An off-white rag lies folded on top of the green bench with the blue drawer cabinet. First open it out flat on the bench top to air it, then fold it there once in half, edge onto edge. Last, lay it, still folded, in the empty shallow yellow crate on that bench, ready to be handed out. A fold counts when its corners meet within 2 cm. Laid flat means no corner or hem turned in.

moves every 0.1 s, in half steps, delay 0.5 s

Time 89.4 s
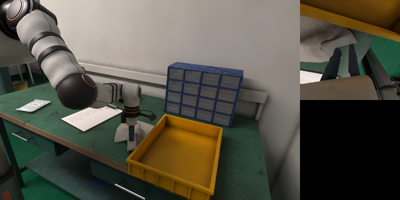C523 R482612406498600499507499400037e455543348

R458516592500524504500
R459532590500522504500
R466542580501518503500
R478528548
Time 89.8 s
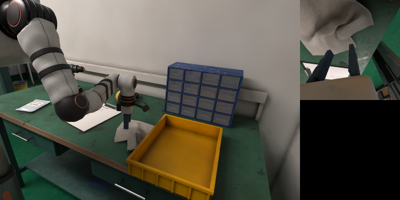C523 R475610422494600501492501400058e441560366

R493510515
hold
R499500497501502498500
hold
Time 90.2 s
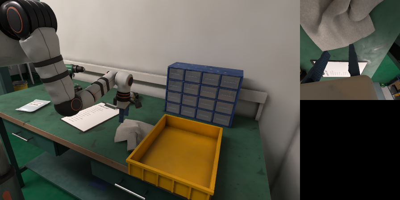C523 R466615441490599501475499403065e429565390

R497500501500500500500
hold
R500504500
R501526498
